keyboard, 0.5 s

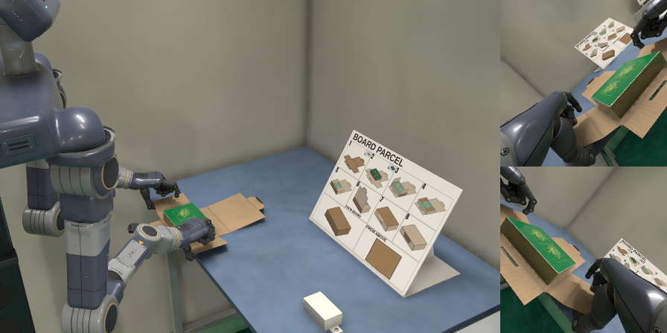R -153 929 1346, 36 86 35, 55 -50 66, 39, tips 15 10 114, 15 83 115, 6 44 75, -10 40 66, -22 39 60. L -283 929 1584, 49 87 10, -86 50 -10, 39, tips 16 -10 114, 15 -83 115, 6 -44 74, -10 -40 66, -22 -39 60. Base. Camera 955, -1 45 89, 100 2 0

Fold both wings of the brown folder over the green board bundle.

R> a2 r39 w30 i3 q3 j5 x1 thumb 1 1 1 L> d26 r39 s17 k7 e4 x1
